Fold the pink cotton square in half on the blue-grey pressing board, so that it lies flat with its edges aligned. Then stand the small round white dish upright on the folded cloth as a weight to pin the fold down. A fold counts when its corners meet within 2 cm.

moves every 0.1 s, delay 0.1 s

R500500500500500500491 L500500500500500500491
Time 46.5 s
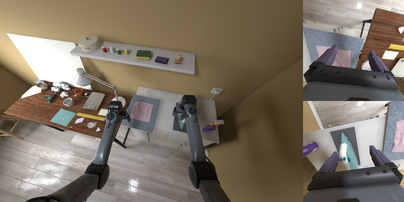C557 R557682332498600501403498526094e554633243 L443697332499600501403499526094e435649242

R497500497503497499500 L506499499503503500500
R493499492508492497481 L516496496509507499481
R489499486511489496500 L525494492512510498500
R488498484512489495486 L529492491513511498484
R488496487510487496500 L527491493510513500500
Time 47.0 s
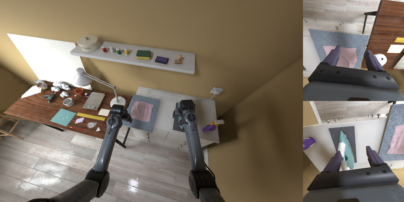C557 R554682328502599514401500514069e554639234 L451695330502599514407497537070e435651235

R490497489505485496495 L521492494506514501494
R492498492502484496500 L516493495504515502500
R494497492500484496495 L515493495502516503495
R494498491499483497500 L514494494501516504500
R493498491499483497494 L515493495501516504495
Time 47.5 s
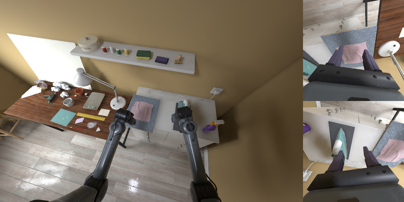C557 R549680323504598522402508484059e555645224 L462691327504597523421489561058e434652228

R493498490499484496500 L516493493501516503500
R493498489499483496495 L518492493501516503494
R492497490500483496500 L518492493501516504500
R491497490500483496495 L516492494502516504495
R492497490499483496500 L515493494501516503500
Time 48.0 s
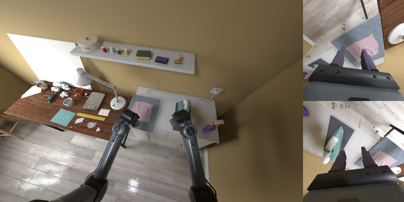C557 R545678318504597522412514454043e554647219 L471687323504597524444482581043e434652228

R493497491499484496495 L515494494501516503496
R493498492499484497500 L515493495501516503500
R493498491498483497497 L514493494499516504497
R492498490496483498500 L515493493497516504500
R493498489495484499497 L517493492496516503497
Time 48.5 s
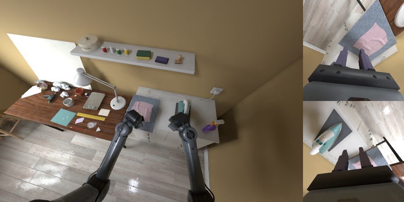C557 R541677313504598521433518428035e552648216 L480683320505597523473479594035e436652229

R492499489494484499500 L516494492495516503500
R492499489494484499500 L515494492495515503500
R494498493496488499500 L511495495496511502500
R498499497498495500500e502500499 L505498498498505501500
L501500500
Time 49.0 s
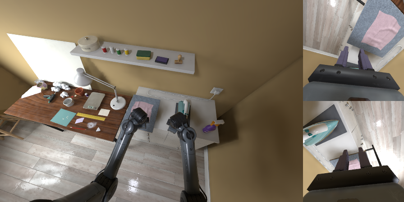C557 R537676309501599513454512412032e544648215 L487680316505599514498486599032e446651231

Re511502498
R499500500e513502499
R500500500500500500497e512501500 L500500500500500500496
R498499497498495500507 L504498498499505501500
R495499493496489499504 L509496495497511502493
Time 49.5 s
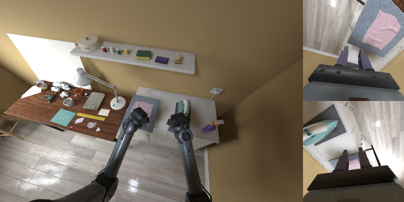C557 R537676308500599511455510411032e549648215 L487680316505599514500486599032e446650231

R493499491495485499500 L512495494495515503500
R494499490494484499500 L512495495495516504500
R496499493496488499500 L509496497497511503500
R498499497498495500500 L504498498
hold
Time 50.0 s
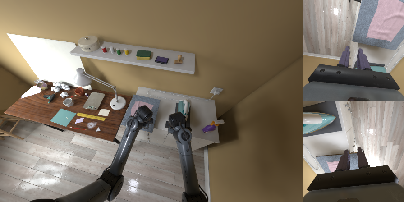C557 R534676305500600503478503403026e545648215 L493678313502600506523493597025e453649234

R500500500
hold
hold
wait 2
Le496501501
Le492501502
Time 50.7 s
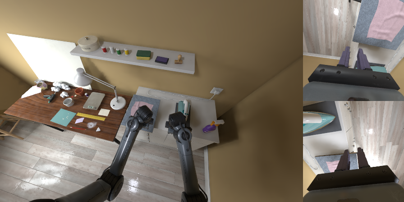C557 R534676304500600503478503403026e545648215 L493678313502600506523493597025e453649234

Le492501503
hold
hold
hold
B501502500
B506510500
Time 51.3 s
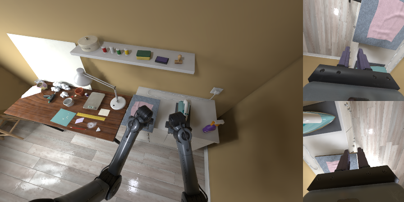C557 R534676304500600503478503403026e545648215 L493678313502600506523493597025e450649235

B513522500
L497499503500500500500 B520533500
B525542501
B528549501
B530552500
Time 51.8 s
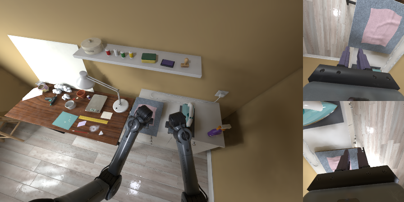C557 R534676304500600503478503403026e545648215 L493678313502600506523494597025e450649235

B531552500
B529549501
B526543501
B521535500
B513525500
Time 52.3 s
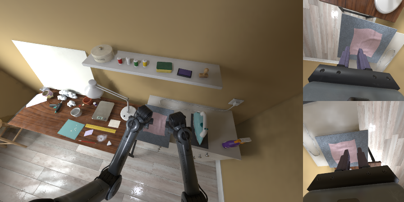C557 R534676305500600503478503403026e543648217 L492678313502600506523493597025e448649236

B504513500
hold
hold
hold
hold
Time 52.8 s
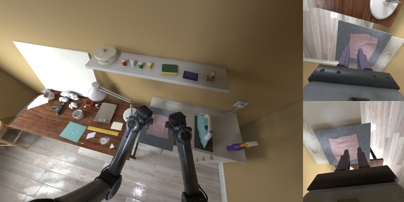C557 R534676304500600503478503403026e545648215 L493678313502600506523494597025e450649235

hold
hold
hold
R500503500e500503500 L500503500e500503500
R500509500e500509500 L500509500e500509500
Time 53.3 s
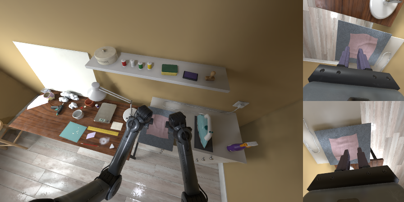C557 R534676304500600503478503403026e545648215 L493678313502600506523494597025e450649235

R500516500e500516500 L500516500e500516500
R500521500e500520500 L500522500e499520500
R500526500e501521499 L500526500e498521499
R500524500e501521499 L500523500e499521499
R500522500e500521499 L500521500e500521499
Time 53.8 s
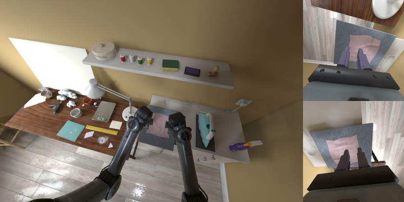C557 R534678304500600503478503403026e545647215 L492680313502600506523494597025e450648234

R500520500e500521500 L500520500e500521500
R500520500e500521500 L500521500e500521500
R500520500e500521500 L500520500e500521500
R500521500e500521500 L500521500e500521500
R500521500e500521500 L500521500e500521500
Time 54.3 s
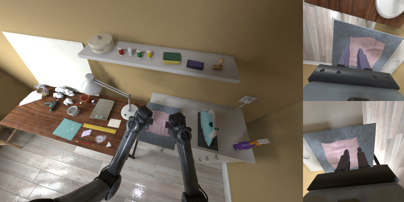C557 R534677304500600503478503403026e545648215 L492679313502600506523494597025e450649234

R500521500e500521500 L500521500e500521500
R500521500e500521500 L500520500e500521500
R500521500e500521500 L500521500e500521500
R500519500e500520500 L500519500e501520500
R500515500e499520501 L500515500e502519500
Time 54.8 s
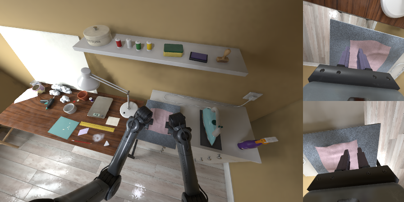C557 R534678304500600503478503403026e545647215 L492680313502600506523494597025e449648234

R500509500e499515502 L500509500e502515501
hold
hold
hold
L500501500
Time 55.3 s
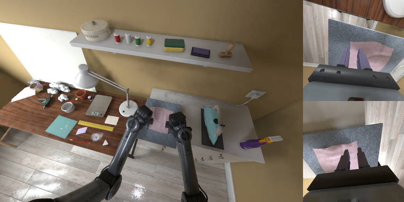C557 R534676304500600503478503403026e545648215 L492678313502600506523494597025e450649234

hold
R500505500 L501505500
R501516500 L502517499
R502526499 L502526498
R502529499 L502529498
R502526500500501500500 L502526499
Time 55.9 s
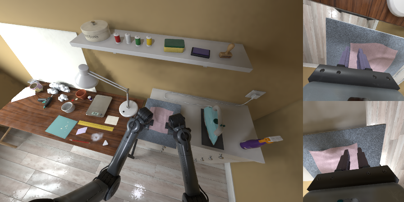C557 R534682304500600503478503403026e546649214 L493684313502600506523494597025e448650234

R501519501 L501520500
R500512501 L500513500
hold
hold
R500508498500500500490 L499508500500500500492
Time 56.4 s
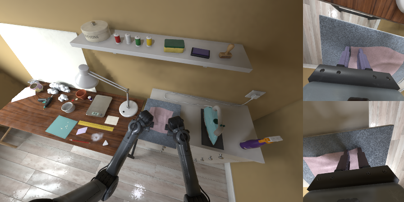C557 R535689305500600502477502403026e547649213 L494692312502600505523494597026e446650234

R500508498500500500490 L500508500501500500484
R500507498501500500490 L499507500
L499506500502500499480
L500506502502500499500
R501506499500500499492 L499505501
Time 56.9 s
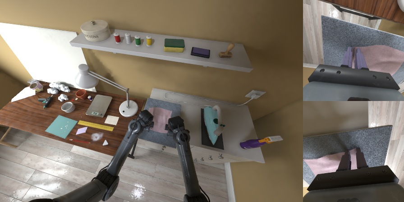C557 R534689304500600503477503403017e547649212 L494691312502600505523495597006e447650234

R501506498500500499492
R501506499500500500495
hold
hold
hold
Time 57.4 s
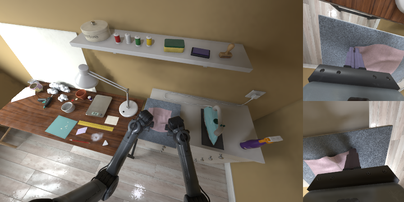C557 R535689305500600503477503403000e547649212 L494691313502600506523493597004e446650234

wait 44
R500504497 L499504497
R500497499 L500498498
R500489502 L501490499
R501481507502500499500 L503481504502500500495
R502479508503500499500 L503478508504500499500
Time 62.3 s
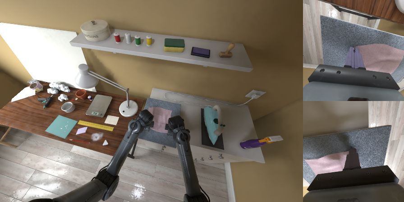C557 R535687305500600503477503403000e547649214 L494689313502600506523494597003e447650234

R501487504502500500500 L501487506
L500496501
R500500500
hold
hold
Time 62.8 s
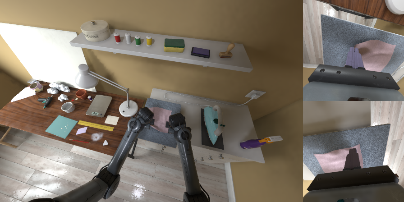C557 R535681307500600506477506403000e547648215 L495683315503600509523490597001e448649235

hold
hold
R498508495498500500526
R496515491497500500500
R496518492
R499517497499500500500
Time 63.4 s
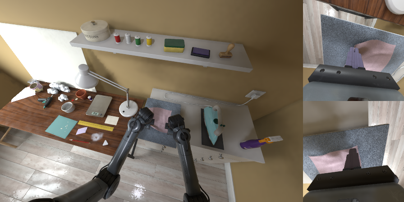C557 R534685305500600503477503403000e547649214 L495683315503600509523490597001e448649235

R500513500
R500509501
R499507499
R499507498
hold
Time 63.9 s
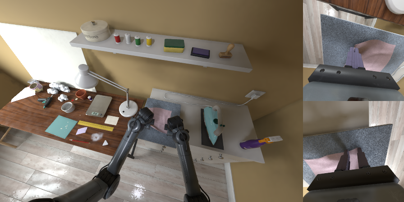C557 R534689305500600503477503403026e547649213 L495684315503600509523490597001e448649235

hold
R499502498
R499497497
R499497496
R499499497
R500503499
R500506500
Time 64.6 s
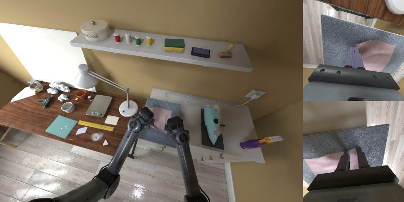C557 R534688303500600503477503403026e547649212 L495683315503600509523490597001e448649235

R500507500
R500508500
hold
hold
R500508499501500500492
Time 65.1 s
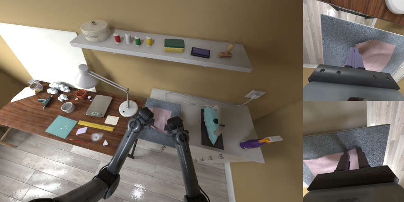C557 R534689304500600502477502403027e547649212 L495684315503600509523490597001e448649235

R500507499501500500484
hold
R500506500
R501506499501500500497
hold
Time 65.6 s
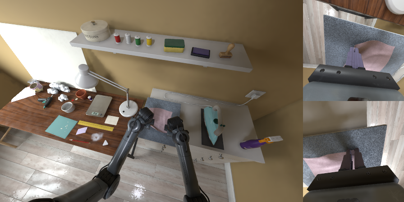C557 R533689304500600502477502403012e547649212 L495684315503600509523490597001e448649235

R501506500
R501506500500500499495
R501505500500500499495
hold
hold
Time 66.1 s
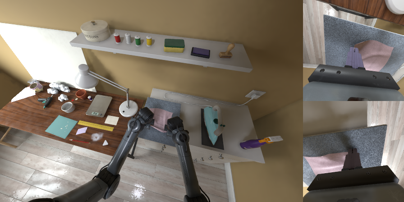C557 R533689304500600503477503403002e547649212 L495683315503600509523490597001e448649235

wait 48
R500504498
R500498499
R500489501
R500481505502500500500
R501479506504500500500 L500500501
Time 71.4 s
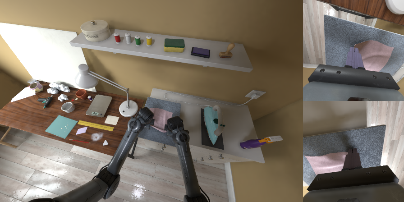C557 R534687304500600503477503403002e547649213 L495683315503600509523490597001e448649235

R501487503
hold
hold
hold
hold
R501493508 L501495507
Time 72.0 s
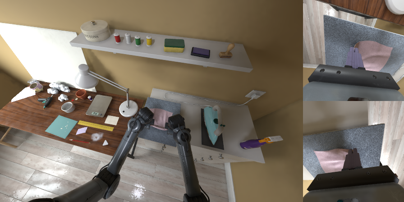C557 R534681305500600506477506403002e547649213 L495683315503600509523490597001e448649235

R503487517501499499500 L502489515501500500500
R505484527502499499500 L504486525502500500500
R507486531502500500500 L504488529502500500500
R508492536502500500500 L504494533502499499500
R509500539 L504500535502499499500
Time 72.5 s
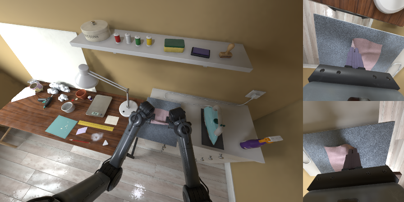C557 R536675316501600508478508403002e547645223 L496679324503599511523489597001e451647243

R510507539502500499500 L505507536502500500500
R509513537 L505513535502500500500
R508519531 L504518530
R506522525501499500500 L502521525
R504521516 L501520517501500500500
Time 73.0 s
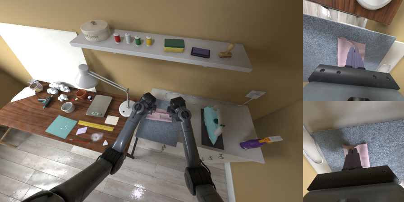C557 R540680336502599510478510403002e550636239 L499683343504599513522486597001e452640258

R504517509501500500500 L501515509
R503511504 L500509503
R502504501
L498501500
hold
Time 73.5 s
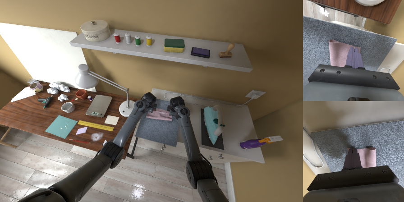C557 R541687341501599511479511403002e551633243 L500689348504599514522485596001e452637263

hold
R501501499500500500511 L499501499500500500514
L499501499500500500511
hold
hold
hold
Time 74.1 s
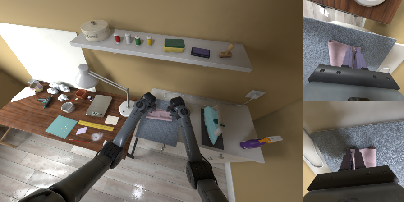C557 R542687341501599511479511403013e551633243 L500690348504599514522485596012e452637263

hold
R500500500500500500513 L499500500500500500513
hold
L500500500
hold
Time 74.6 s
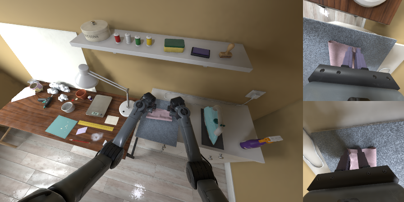C557 R542687341501599511479511403026e551633243 L499690348504599514522485596012e452637262

hold
hold
R500499501 L500499501
R501496503 L501496503
R501491506 L502491505
R501482506501500499500 L502483506501500500500
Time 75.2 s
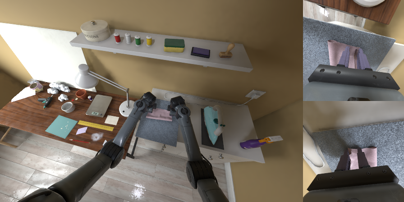C557 R542686341501599511479511403026e551633243 L500689349504599514522485596025e452637263

R501475503502500499500 L502475504503500500500
R500473496504500499500 L500471495504500500500
R499474487506500499500 L498473486506500499500
R498481477508500499500 L493480477507500498500
R497488473508500499500 L490488474507500498500
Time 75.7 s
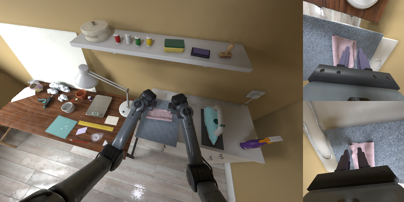C557 R542673341503598518479518404026e551635240 L500676348505598521522479595025e452639260

R498495482 L493495483505500499500
R500498495501500499500
hold
hold
hold
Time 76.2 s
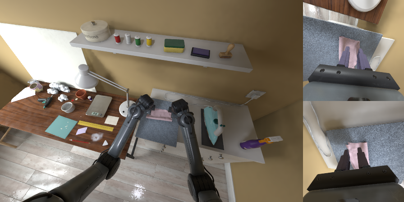C557 R541670334505597525479525406026e553641232 L497672341507596528521471593025e447644252

hold
R500500500 L500500500
hold
R500501499 L500501499
hold
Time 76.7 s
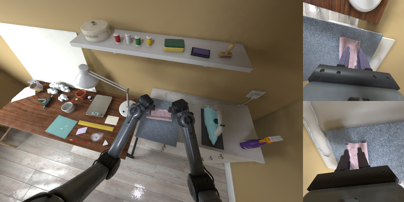C557 R541670333505597525479525405026e553641232 L497673341507596528521471593025e447644252

hold
R500501502 L501501501
R499508511498500501500 L503508506498499501500
R497516521496500501500 L505516512496499501500
R496521529495500501500 L506520518495500501500
